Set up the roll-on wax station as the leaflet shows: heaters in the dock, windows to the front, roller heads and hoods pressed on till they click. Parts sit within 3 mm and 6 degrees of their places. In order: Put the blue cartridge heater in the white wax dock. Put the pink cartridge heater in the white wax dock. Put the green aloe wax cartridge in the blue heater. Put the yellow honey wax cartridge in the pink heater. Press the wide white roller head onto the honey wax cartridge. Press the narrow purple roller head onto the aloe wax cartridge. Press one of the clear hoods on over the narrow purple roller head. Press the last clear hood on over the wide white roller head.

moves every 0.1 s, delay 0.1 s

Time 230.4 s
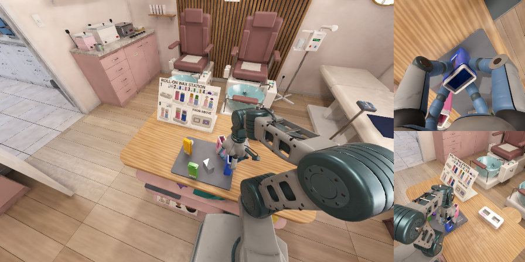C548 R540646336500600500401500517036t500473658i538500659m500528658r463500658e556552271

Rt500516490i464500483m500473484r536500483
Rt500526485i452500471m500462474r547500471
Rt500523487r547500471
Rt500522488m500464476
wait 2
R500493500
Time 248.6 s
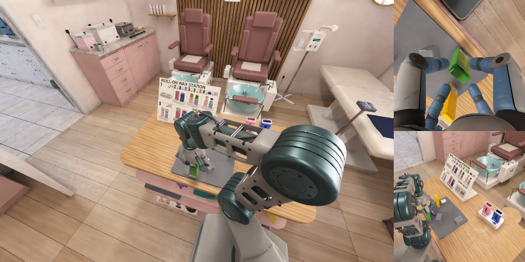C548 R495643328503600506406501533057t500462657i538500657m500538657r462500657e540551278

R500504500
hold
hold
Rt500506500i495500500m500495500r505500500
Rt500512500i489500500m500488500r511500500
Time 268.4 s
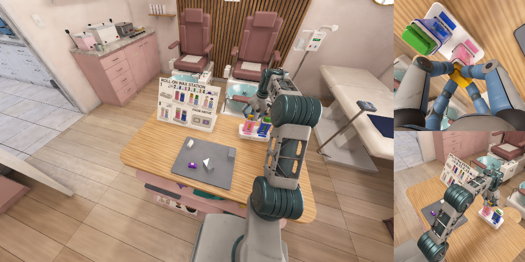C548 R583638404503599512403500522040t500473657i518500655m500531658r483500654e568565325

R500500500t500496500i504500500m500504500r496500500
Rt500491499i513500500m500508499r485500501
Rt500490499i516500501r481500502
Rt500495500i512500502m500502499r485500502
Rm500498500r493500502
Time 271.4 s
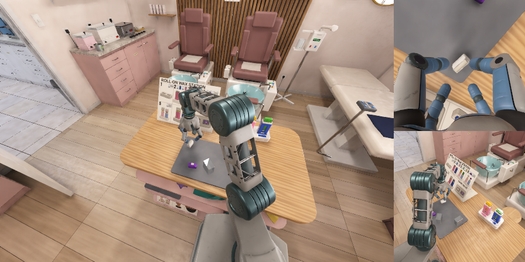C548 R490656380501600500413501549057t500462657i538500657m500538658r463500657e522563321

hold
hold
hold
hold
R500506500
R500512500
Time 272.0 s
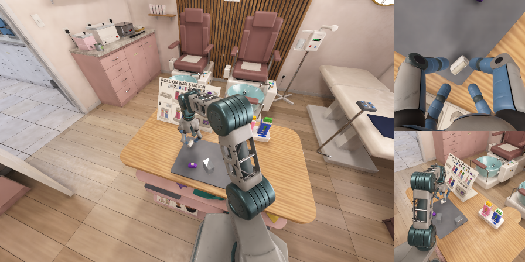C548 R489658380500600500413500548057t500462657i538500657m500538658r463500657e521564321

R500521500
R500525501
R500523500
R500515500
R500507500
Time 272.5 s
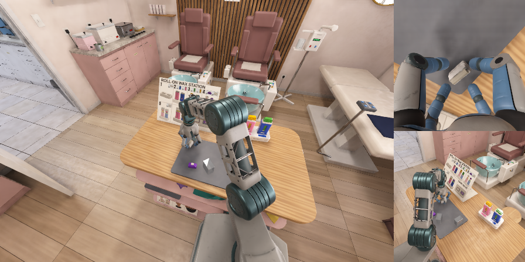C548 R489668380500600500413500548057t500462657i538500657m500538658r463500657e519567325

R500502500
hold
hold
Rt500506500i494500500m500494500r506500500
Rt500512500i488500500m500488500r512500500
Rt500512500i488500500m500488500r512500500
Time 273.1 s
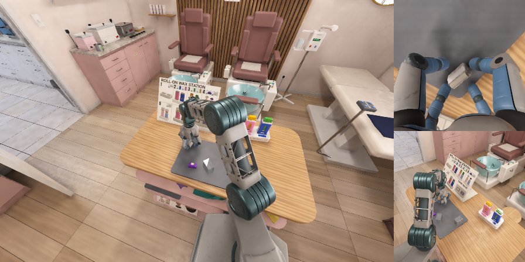C548 R489670380500600500413500548055t500463657i536500657m500537658r464500657e519568325

Rt500512500i488500500m500487500r512500500
Rt500512500i500500499m500487500r500500499
R500501500t500500499i493500497m500498498r506500497
Rt500502497i485500494m500494495r515500494
Rt500507494i476500490m500487491r524500490
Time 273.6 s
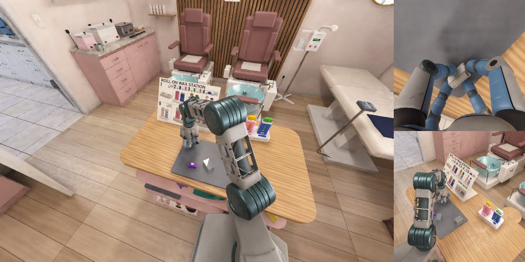C548 R489670380500600500413500548022t500480658i531500659m500520658r469500658e519568325

Rt500511494i472500487m500482490r528500487
Ri472500486
Rt500508496m500486492r528500486
hold
Ri473500487r527500487
R501499500t500507497m500487493
R501494500
R503488500
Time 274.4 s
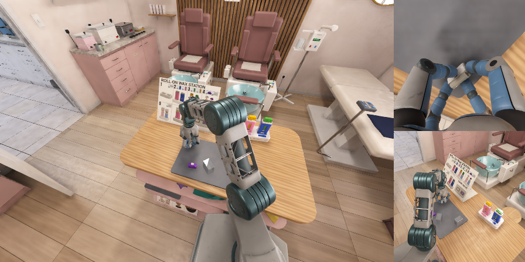C548 R489670380500600500413500548016t500482654i529500658m500517654r470500658e519568325

R513482503500504500500r528500486
R525477506500510500500
R539474509500515500500
R548472511500518500500
R552471513500520500500t500506497i472500486
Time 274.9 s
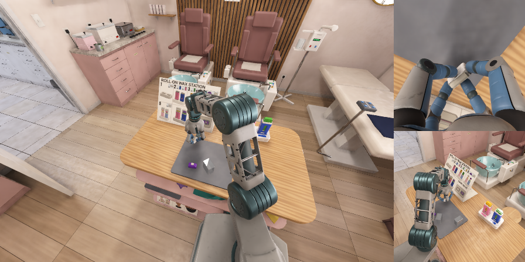C548 R499660382500600500419500559016t500482654i529500658m500517654r471500658e526563322

R552471513499521500500
R552470513499520500500
R551469514500520500500
R551468514500520500500
R551468514500520500500m500488494
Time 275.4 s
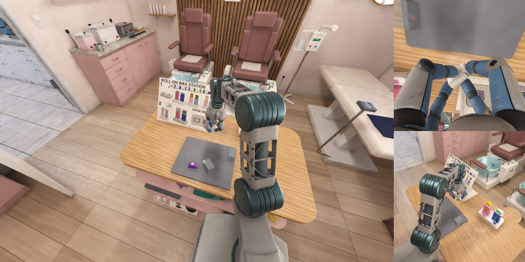C548 R527644389500600500447500585016t500482654i529500658m500517654r471500658e541560320

R551469515500520500500
R552471515500520499500
R553475516499521499500
R554480516500521500500
R556490517500522500500
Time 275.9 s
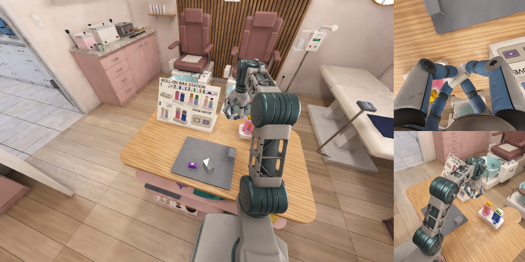C548 R555628396500600500482500598016t500482654i529500658m500517654r471500658e552562324

R555498516500521500500t500505498
R546505514500518500500r529500485
R534510511500514500500
R520512506501508500500m500489494
R508512503501503499500r528500486
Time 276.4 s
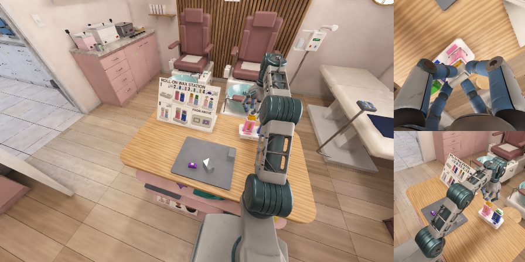C548 R581627403500600499517501599016t500482654i529500658m500517654r471500658e565573334

R502507500
R500503500500500500500
hold
Rm500489495
Ri471500485r529500485
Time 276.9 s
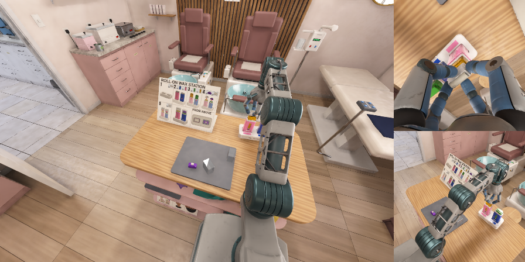C548 R583630404500600500520500598016t500482654i529500658m500517654r471500658e566573335

hold
hold
R500501499500501500500
R500503499
R500503500
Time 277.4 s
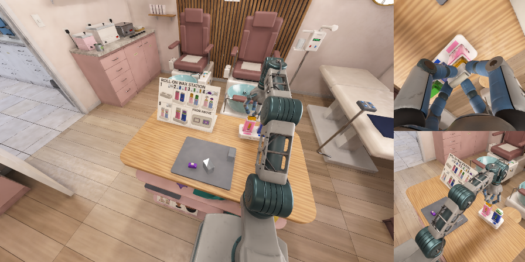C548 R583631404500600500521500598016t500482654i529500658m500517654r471500658e565573334

R500504500
R500504500t500504498
R500504500
R500505500
R500506500
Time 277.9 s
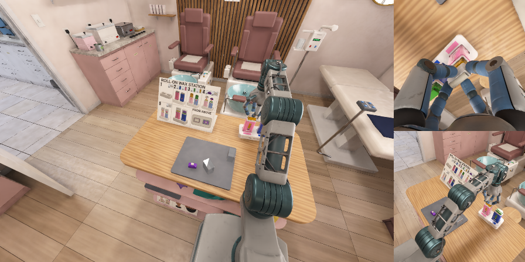C548 R583633404500600500521500598016t500482654i529500658m500517654r471500658e566573334

R500507500m500490495
R500508500
R500509500
R500510501t500504499
R500512501
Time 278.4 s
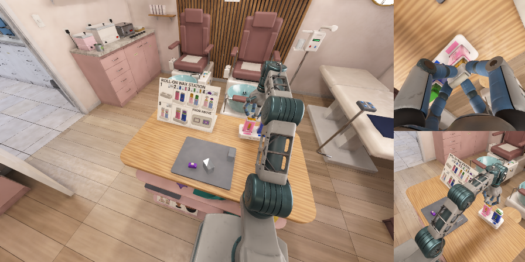C548 R583634404500600500521499598016t500482654i529500658m500517654r471500658e566572334

R499510501
R499509500
hold
Rt500508496i473500487m500486492r527500487
hold
R500508501t500504498i486500494m500493496r514500494
R500505501t500499501i499500500m500500501r501500500
R500503501t500497501i502500500m500502501r498500500
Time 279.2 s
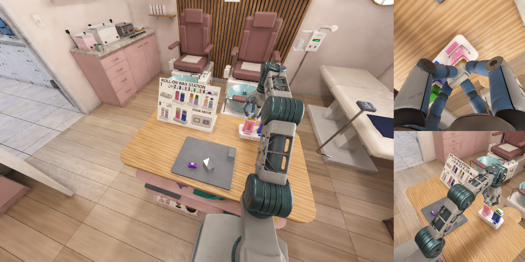C548 R583635404500600501521499598016t500482654i529500658m500517653r470500658e566572334

R500500500t500495501i504500500m500504501r496500500
R500496500t500487501i509500499m500514501r491500499
R500490500t500484502i509500499m500518502r491500499
R498482498t500489502i503500500r497500500
R496475495500501500500i499500500m500507502r501500500
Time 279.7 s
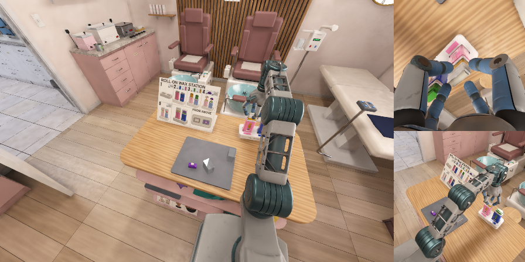C548 R583632404500600500521500598041t500469656i538500658m500529655r462500658e566573334

R490476487500502500500t500496501i501500500m500505501r499500500
R483484475500503500500r499500500
R473494463500504500500
R464501456500505500500
R457506455499505500500t500499500
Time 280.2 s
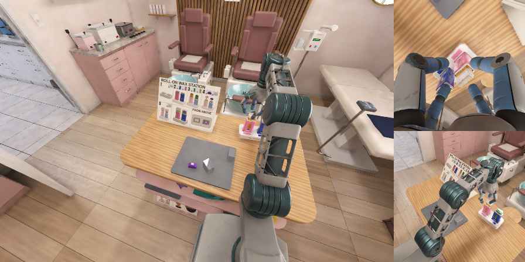C548 R576624394500600501525499597058t500461657i540500658m500538657r461500658e560562323

R453510457499505500500
R450512462499505501500
R447513466499505501500
R446514469499505500500e473494475
R445516471499505500500
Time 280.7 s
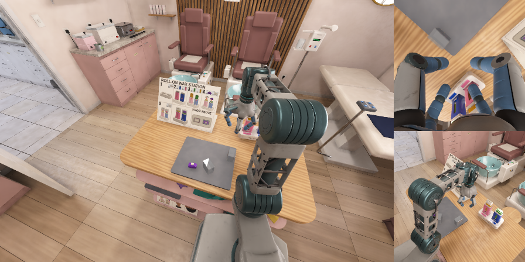C548 R550629373500600501534499594059t500460658i540500658m500539657r461500658e546552301

R444517472499505500500
R445518473499505501500
R446520473499505501500
R447522472499505501500
R449524471500505500500
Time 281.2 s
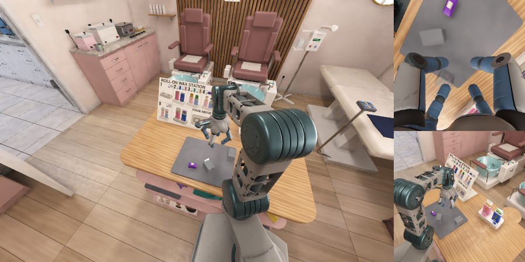C548 R520638358500600500543500590059t500460658i540500658m500539657r461500658e534551291

R451525471500505500500
R457526474500504501500
R466526479500503501500
R478524486
R490519494
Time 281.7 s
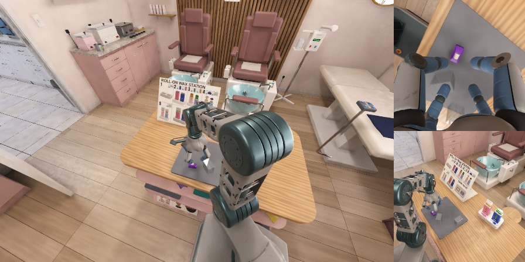C548 R496652344500600500551500586059t500460658i540500658m500539657r461500658e523551288

R498512499
R501506500
hold
hold
hold
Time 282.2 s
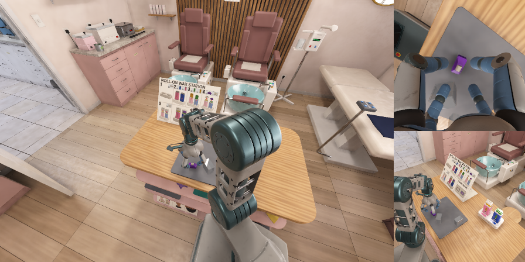C548 R493658343500600500551500586059t500460658i540500658m500539657r461500658e520551290

hold
R500505499
R501512499
R501520499
R501525499
R500522500
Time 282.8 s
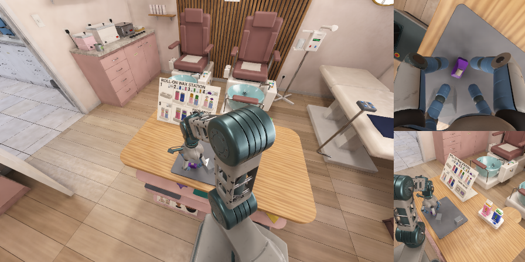C548 R493666342500600500551500586059t500460658i540500658m500539657r461500658e518552295

R500515500
R500508499
hold
R500500500
hold
Rt500512500i487500500m500489501r512500500
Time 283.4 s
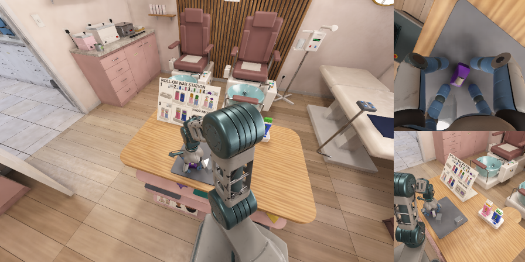C548 R493670342500600500551500586059t500460658i540500658m500539657r461500658e517553298

hold
Rt500513500i487500500m500488500r513500500
Rt500513499i499500499m500487499r501500499
Rt500503500i494500498m500497499r505500498
Rt500502497i486500494m500493496r513500494
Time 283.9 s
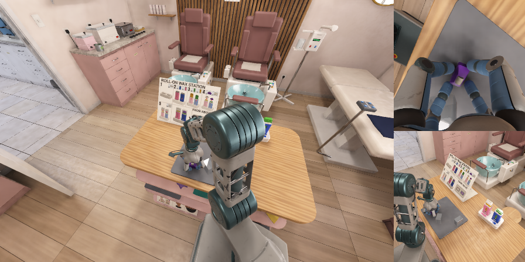C548 R493670342500600500551500586030t500476658i532500659m500525658r468500659e517553298

Rt500506495i477500491m500487492r522500491
Rt500511493i472500487m500481489r528500487
Rt500509495i472500487m500484492r528500487
Rt500506497m500487494r529500487
Rm500488494
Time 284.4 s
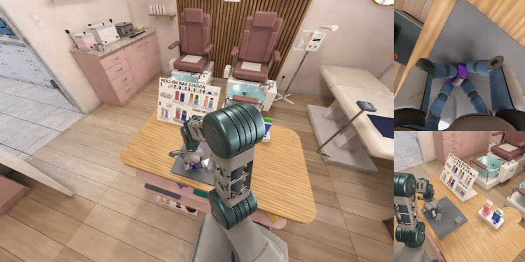C548 R493670342500600500551500586017t500482653i531500658m500518653r469500658e517553298

Rr528500487
hold
R500497500t500505498
R500491500
R501481500i472500486
R503469501
R509464504m500489494
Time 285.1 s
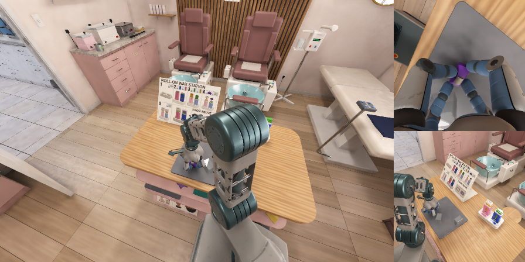C548 R494666342500600500551500586017t500481654i531500658m500517653r469500658e518552295

R518465509i472500487
R530471516
R542477522r529500486
R551481525m500489495
R554484526
